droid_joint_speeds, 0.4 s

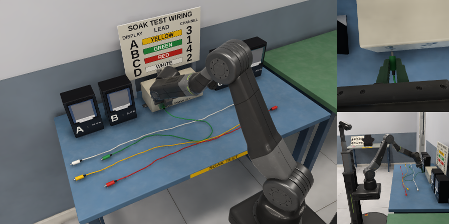R joints -20 42 78 -15 39 33, 686 123 53, 41 -2 -91, -5 -100 0, 13. Torso joints 380. Base. Camera -248 545 881, 69 -33 -65, -47 -88 -5

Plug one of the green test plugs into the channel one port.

[0.03, 0.07, -0.13, 0.04, 0.04, -0.06, 1.00, 0.000, 0.000, 0.000, 0.000]
